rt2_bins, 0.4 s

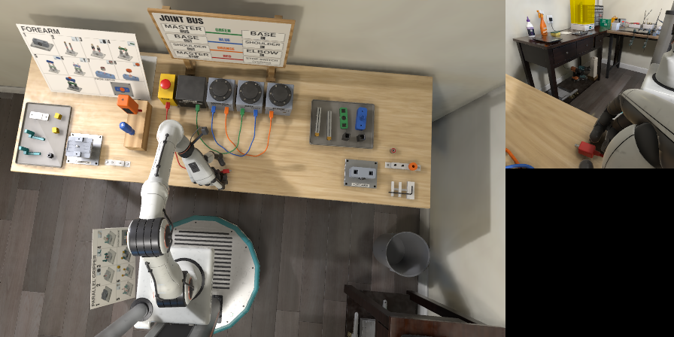R 503 -142 803, 13 -52 -84, -97 -24 0, 17, tips 24 40 154, 24 94 156, 9 62 105, -14 57 94, -31 55 85. Base. Camera 322 -262 2205, 14 1 -99, 5 -100 0

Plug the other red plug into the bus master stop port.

0 128 128 125 128 128 128 224 128 128 128 128 128 128 128 128 128 128 128 128 128 128 128 128 128 128
